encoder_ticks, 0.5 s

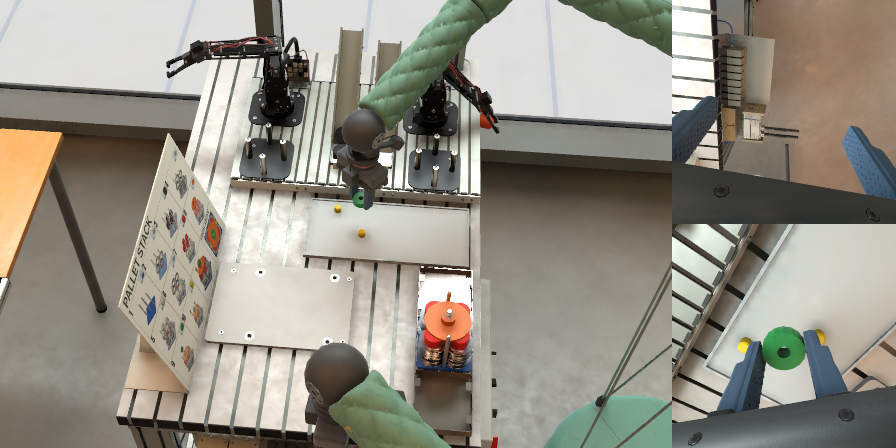R joints 85 41 -109 97 83 -68 3, 787 -201 51, 1 0 -100, -82 58 -1, 35. L joints 66 71 -62 110 84 -97 36, 697 482 277, 0 0 -100, 0 100 0, 110. Torso joints 781. Base. Camera 566 1105 1601, 13 -61 -78, -98 -20 0
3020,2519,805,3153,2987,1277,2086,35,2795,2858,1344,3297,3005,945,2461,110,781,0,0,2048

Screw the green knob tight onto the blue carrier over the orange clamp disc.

3044,2495,807,3237,2982,1250,1940,25,2798,2857,1345,3296,3006,942,2461,110,779,0,0,2048
